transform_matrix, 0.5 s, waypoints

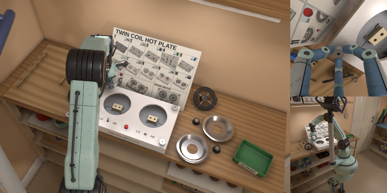R 500 178 83, 0 0 -100, -99 -13 0, 21, tips 0 -19 145, 16 9 146, -16 10 145. Base. Camera -177 -218 1030, 57 17 -80, 35 -94 5
matrix: 0.135 -0.991 0.002 0.500 -0.991 -0.135 0.004 0.178 -0.004 -0.003 -1.000 0.083; gripper: 0.021; thumb: 0.000 -0.019 0.145; index: 0.016 0.009 0.146; middle: -0.016 0.010 0.145
base: 0.000 0.000 0.000

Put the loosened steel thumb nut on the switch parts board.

matrix: 0.132 -0.991 0.002 0.497 -0.991 -0.132 0.003 0.180 -0.002 -0.002 -1.000 0.095; gripper: 0.007; thumb: 0.000 -0.005 0.139; index: -0.001 -0.002 0.135; middle: -0.001 -0.001 0.136
